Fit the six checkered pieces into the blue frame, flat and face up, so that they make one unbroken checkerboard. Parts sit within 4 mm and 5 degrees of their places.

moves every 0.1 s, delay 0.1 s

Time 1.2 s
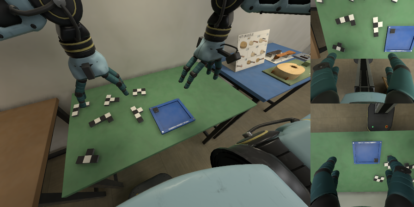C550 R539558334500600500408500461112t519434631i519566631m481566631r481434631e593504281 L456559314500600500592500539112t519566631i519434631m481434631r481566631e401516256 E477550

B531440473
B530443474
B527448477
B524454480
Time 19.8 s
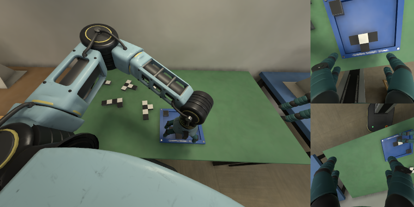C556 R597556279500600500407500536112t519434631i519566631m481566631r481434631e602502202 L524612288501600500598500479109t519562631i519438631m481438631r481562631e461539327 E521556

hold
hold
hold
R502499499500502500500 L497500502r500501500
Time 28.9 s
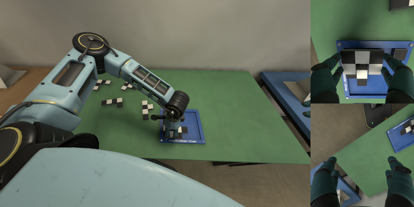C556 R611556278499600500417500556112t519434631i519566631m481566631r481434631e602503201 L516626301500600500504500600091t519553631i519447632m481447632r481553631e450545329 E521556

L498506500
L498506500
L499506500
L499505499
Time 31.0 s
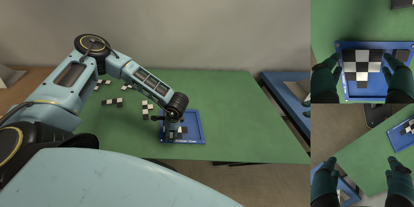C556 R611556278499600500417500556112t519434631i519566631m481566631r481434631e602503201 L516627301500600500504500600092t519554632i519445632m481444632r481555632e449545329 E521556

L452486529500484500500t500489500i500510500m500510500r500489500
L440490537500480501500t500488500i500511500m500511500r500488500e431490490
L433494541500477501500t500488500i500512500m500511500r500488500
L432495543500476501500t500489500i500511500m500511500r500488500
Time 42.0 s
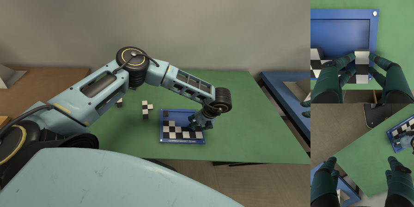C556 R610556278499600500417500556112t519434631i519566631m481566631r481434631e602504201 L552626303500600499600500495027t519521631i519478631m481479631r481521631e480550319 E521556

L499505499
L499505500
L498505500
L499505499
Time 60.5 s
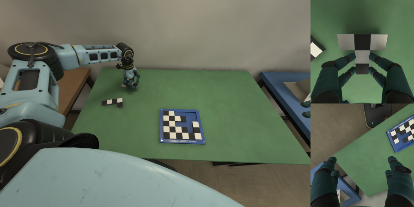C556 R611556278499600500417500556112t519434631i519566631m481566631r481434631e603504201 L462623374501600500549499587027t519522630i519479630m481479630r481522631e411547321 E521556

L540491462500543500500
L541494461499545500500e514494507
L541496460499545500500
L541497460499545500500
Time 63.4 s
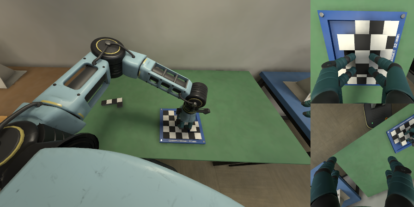C556 R611556278499600500417499556112t519434631i519566631m481566631r481434631e602503201 L533624308500600500497500400027t519522630i519479630m481479630r481522631e462547327 E521556

hold
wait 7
L497500500
L496500500500501500500
L495501500
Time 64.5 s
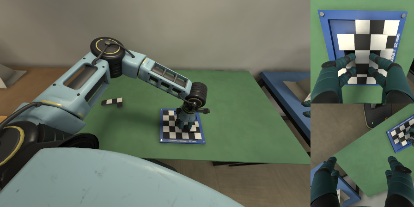C556 R611556278499600500417500556112t519434631i519566631m481566631r481434631e602503201 L532624308500600500497500400027t519522630i519479630m481479630r481522631e461547327 E521556

L496502500
L498503500
L499504499
L499504499
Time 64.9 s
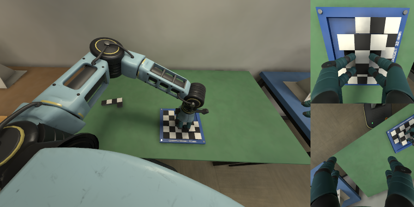C556 R611556278499600500417500556112t519434631i519566631m481566631r481434631e602503201 L532625308500600500496500400027t519522630i519479630m481479630r481522631e461547327 E521556

L499504499
L499504500
L499505499
L498504499
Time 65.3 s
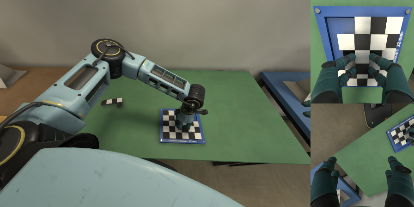C556 R611556278499600500417500556112t519434631i519566631m481566631r481434631e602503201 L532627308500600500496500400027t519522630i519479630m481479630r481522631e461548327 E521556

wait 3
L499500500t500496499i500505499m500505499r500494498
Lt500499500i500500499m500501500r500501500
Lt500502500i500498500m500498500r500502500
Lt500504500i500496500m500496500r500504500
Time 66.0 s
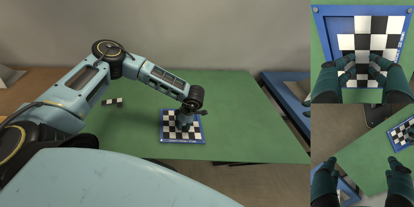C556 R611556278499600500417500556112t519434631i519566631m481566631r481434631e602504201 L532628308500600500496500400029t519522630i519477630m481478631r481523631e461549327 E521556

Lt500507500i500494500m500493500r500507500
Lm500492500r500508500
Li500495501m500492501r500507501
Lm500493501
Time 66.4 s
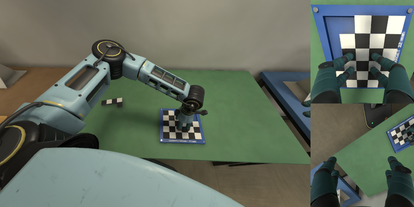C556 R611556278499600500417500556112t519434631i519566631m481566631r481434631e602503201 L532628308500600500496500400040t519529630i519472630m481472630r481529631e461549327 E521556

Lt500501501
Lr500501500
hold
Lm500499500
Li500499500r500499500
Lm500501500
L499495499t500501500
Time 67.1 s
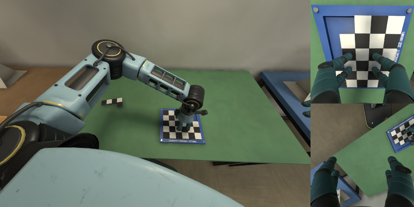C556 R611556278499600500417500556112t519434631i519566631m481566631r481434631e602503202 L532627308500600500496500400044t519530631i519470631m481467631r481531631e461549327 E521556

L499484499i500499500
L491479502m500502500
L477481508500499500500
L458488515500497500500e460487506
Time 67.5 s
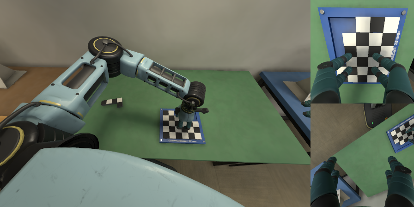C556 R611556278499600500417499556112t519434631i519566631m481566631r481434631e602503201 L531623308500600500496500400045t519531631i519469631m481468631r481531631e460547327 E521556

L442493521500496500500
L432495524500496500500
L428497525500496501500
L428498525500495501500
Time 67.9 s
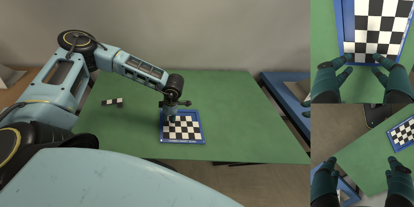C556 R611556278499600500417499556112t519434631i519566631m481566631r481434631e603504201 L511620316501600500500500400045t519531631i519469631m481469631r481531631e441543329 E521556

L428499526500495501500
L428500526500495501500
L427501526500496501500
L427501526500496502500e440504462
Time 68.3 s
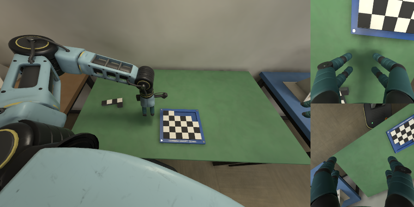C556 R611556278499600500417499556112t519434631i519566631m481566631r481434631e603504201 L486620326501600500506500400045t519531631i519469631m481469631r481531631e415543323 E521556

L427501526500495502500
L428502526500495501500
L428503526500495501500
L428504526500496501500
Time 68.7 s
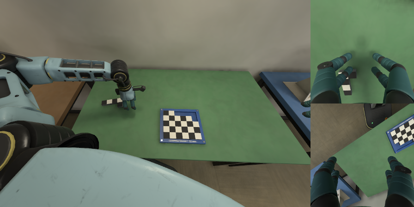C556 R611556278499600500417499556112t519434631i519566631m481566631r481434631e603504201 L461620335501600500512500401045t519531631i519469631m481469631r481531631e394546308 E521556

L427505526501496502500
L433506524501496501500
L443507520500496501500
L461506513500497501500
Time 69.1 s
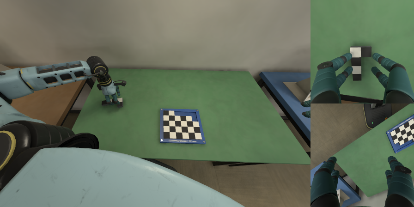C556 R611556278499600500417500556112t519434631i519566631m481566631r481434631e603504202 L437622345501600501516500401045t519531631i519469631m481469631r481531631e383550293 E521556

L479504507
hold
hold
hold
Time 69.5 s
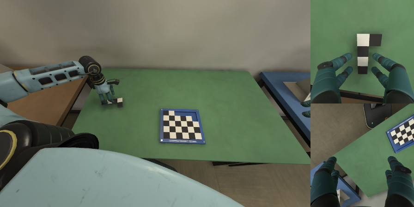C556 R611556278499600500417500556112t519434631i519566631m481566631r481434631e603504202 L429624347501600500518500402045t519531631i519469631m481469631r481531631e382551290 E521556

hold
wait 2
L501499499
hold
hold
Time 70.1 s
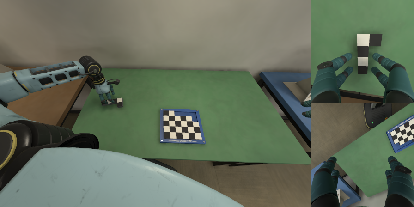C556 R611556278500600500417500556112t519434631i519566631m481566631r481434631e603504202 L429624347500600501519500402045t519531631i519469631m481469631r481531631e382551290 E521556

hold
L501511498
L502521498
L502524498
L501518499
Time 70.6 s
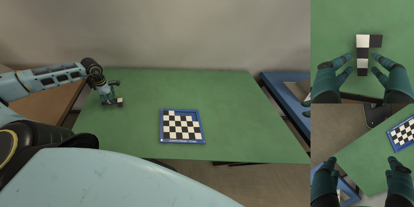C556 R611556278500600500417500556112t519434631i519566631m481566631r481434631e603504202 L430625347500600500518500402045t519531631i519469631m481469631r481531631e382551291 E521556

L500510499
hold
hold
hold
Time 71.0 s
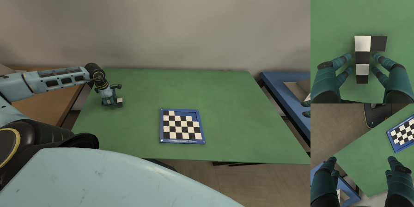C556 R611556278500600500417500556112t519434631i519566631m481566631r481434631e603504201 L430632347500600500518500402045t519531631i519469631m481469631r481531631e383551292 E521556

L500500499
Lt500494500i500506500m500506500r500494500
Lt500488500i500512500m500512500r500488500
Lt500488500i500512500m500513500r500488500
Lt500488500i500512500m500513500r500488500
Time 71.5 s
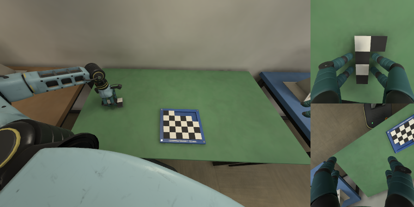C556 R611556278499600500417500556112t519434631i519566631m481566631r481434631e603504202 L430632347500600500518500402036t519526631i519474631m481473631r481526631e383551292 E521556

Lt500499499i500503499m500503499r500498499
Lt500496498i500508497m500508497r500493497
Lt500493496i500513494m500513494r500488495
Lm500512495
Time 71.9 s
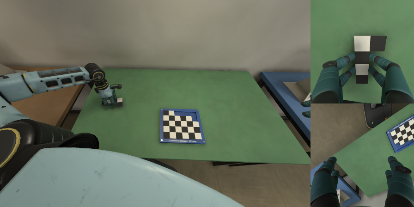C556 R611556278499600500417500556112t519434631i519566631m481566631r481434631e603504202 L430632347500600501518500402028t519522632i519478632m481478632r481522632e383551292 E521556

Li500511496
Lr500489496
hold
hold
L500489499
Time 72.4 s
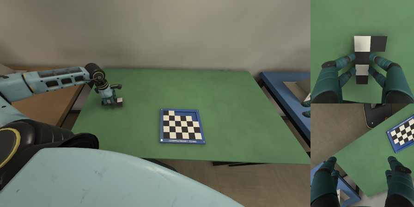C556 R611556278500600500417500556112t519434631i519566631m481566631r481434631e603504202 L430632347500600501518500402027t519521631i519478630m481478631r481521631e383551292 E521556

L502480499
L516472496500501500500
L533472492500502501500
L553477488500503501500e514491528
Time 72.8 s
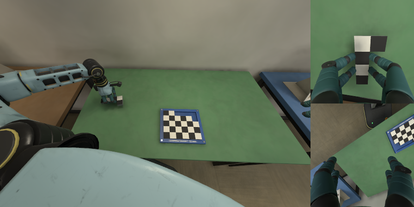C556 R611556278500600500417500556112t519434631i519566631m481566631r481434631e603504202 L433625346500600501518501402027t519521631i519478630m481479631r481521631e383551291 E521556

Re500498501 L567485486500504500500e525486539
L575491484499505500500e535484548
L576494483500505500500e542484549
L576496482500504499500e548486547
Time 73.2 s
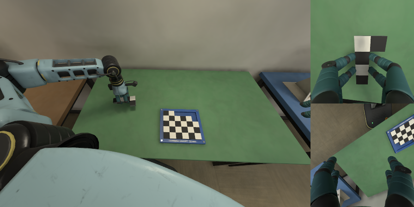C556 R611556278500600500417500556112t519434631i519566631m481566631r481434631e603503202 L456620342499600500513501401027t519521631i519478630m481479631r481521631e390547303 E521556

L577497483500504499500e555488545
L577498483500504499500e561490541
L577499483500505499500e568495536
L577501483500505498500e571499529
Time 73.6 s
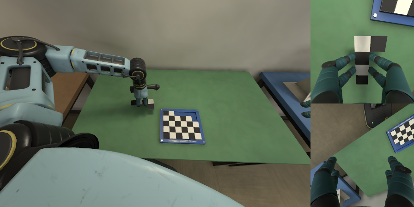C556 R611556278500600500417500556112t519434631i519566631m481566631r481434631e603503201 L483619336498600501508501400027t519521631i519478630m481479631r481521631e409542320 E521556

L577501483500505498500e573502522
L577503482500504498500e573504515
L577503482500504498500e574507508
L577505483500504498500e574509501
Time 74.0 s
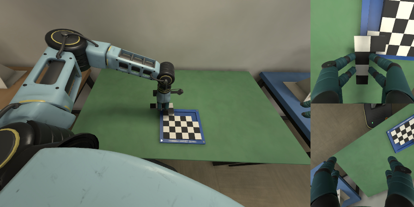C556 R611557278500600500417500556112t519434631i519566631m481566631r481434631e603503201 L507620331498600500503500400027t519521631i519478630m481479631r481521631e435542328 E521556

L575507484500504499500
L565509486500504499500
L551510488501503498500
L530507493501502498500
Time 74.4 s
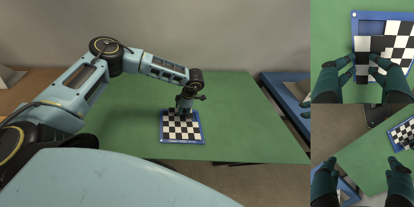C556 R611557278500600500417500556112t519434631i519566631m481566631r481434631e602504201 L535624324498600500498500400027t519521631i519478630m481479631r481521631e460547327 E521556

L513503497
hold
hold
hold
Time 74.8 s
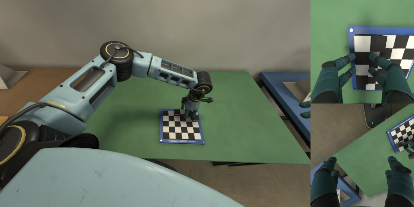C556 R610557278499600500417500556112t519434631i519566631m481566631r481434631e602504201 L541625323499600500496500400027t519521631i519478630m481479631r481521631e468549325 E521556

L499499500500500499500
hold
hold
hold
hold
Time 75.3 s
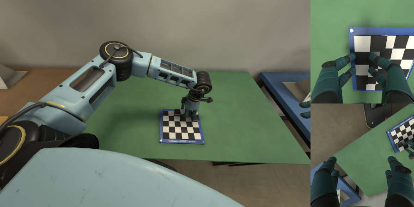C556 R611557278499600500417499556112t519434631i519566631m481566631r481434631e602504201 L541625323500600500496500400027t519521631i519478630m481479631r481521631e467549325 E521556

hold
L499500499
hold
L498500499
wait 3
L498500500
L499502500
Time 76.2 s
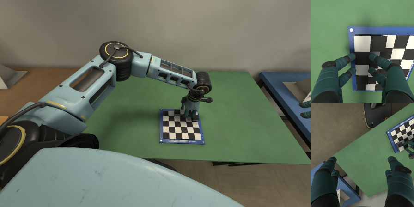C556 R611557278499600500417500556112t519434631i519566631m481566631r481434631e602504201 L541625323500600500496500400027t519521631i519478630m481479631r481521631e467549325 E521556

L499504500500501500500
L499505500
L499505500
L499505500
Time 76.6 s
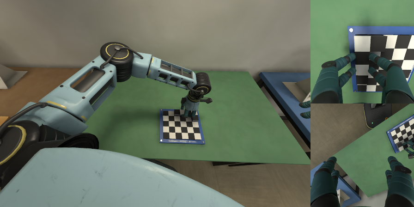C556 R611557278499600500417500556112t519434631i519566631m481566631r481434631e602504201 L541626324500600500496500400027t519521631i519478630m481479631r481521631e467550325 E521556

L499505499
L499504499
hold
hold
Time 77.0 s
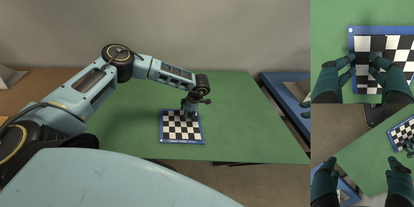C556 R611557278499600500417500556112t519434631i519566631m481566631r481434631e602504201 L541629324500600500496500400027t519521631i519478630m481479631r481521631e468551325 E521556

hold
Lt500497499i500506498m500506498r500494498
Lt500501500i500501500m500501500r500501500
Lt500502500i500498500m500498500r500502500
Lt500504500i500496500m500496500r500504500
Lt500507500i500493500m500493500r500507500
Lt500508500m500493500r500508500
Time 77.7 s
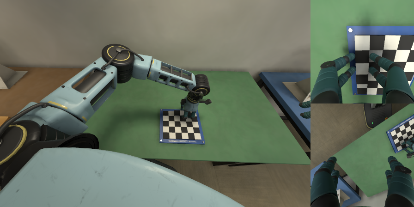C556 R611557278499600500417500556112t519434631i519566631m481566631r481434631e602504201 L541629324500600500496500400033t519524630i519475631m481476631r481524631e468551325 E521556

Lm500495500r500505500
Lt500502500m500498500
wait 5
L498499500
hold
hold
L499499499
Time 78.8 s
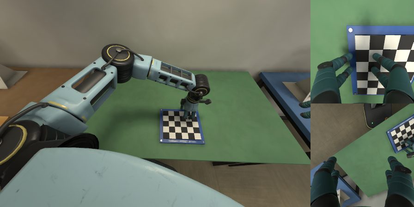C556 R611557278499600500417500556112t519434631i519566631m481566631r481434631e602504201 L541629324500600500496500400044t519530630i519471631m481470631r481530631e468551325 E521556

hold
L499497499t500506500i500493500m500493500r500507500
L499486499t500518500i500481500m500481500r500519500
L498472499t500529500i500470500m500470500r500530500
L493459496t500527501i500470500m500470500r500529500
